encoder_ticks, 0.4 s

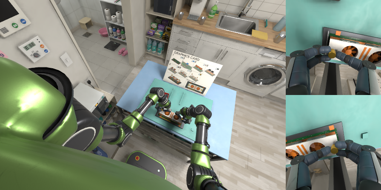R joints -9 8 83 38 -79 105, 518 -88 73, -1 -1 -100, -17 -99 1, 8, tips 0 -13 129, 12 12 130, -12 12 130. L joints -10 9 82 38 -81 102, 518 75 73, 0 1 -100, 8 -100 -1, 8, tips 0 13 129, 12 -14 130, -12 -12 130. Torso joints 816. Base. Camera 96 32 948, 47 24 -85, 46 -89 0
1948,2136,2991,2478,1147,3245,8,0,-13,129,12,12,130,-12,12,130,1930,2146,2978,2482,1131,3205,8,0,13,129,12,-14,130,-12,-12,130,816,0,0,2048

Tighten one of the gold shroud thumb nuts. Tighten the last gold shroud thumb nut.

1884,2063,3080,2197,1433,3857,0,0,-11,128,12,11,129,-12,11,129,1921,2252,2834,2440,818,2745,0,0,11,128,12,-11,130,-12,-10,130,817,0,0,2048
